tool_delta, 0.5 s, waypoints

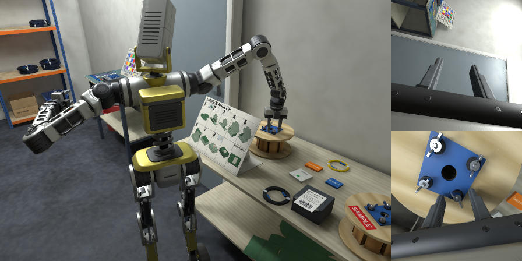R 402 676 1317, 0 100 0, 99 0 -12, 43. L -685 491 1387, 7 0 100, 0 -100 0, 50. Base. Camera 1620, -1 46 89, 100 2 0

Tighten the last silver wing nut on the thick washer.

R500500500500500400500 L500500500 B500500500
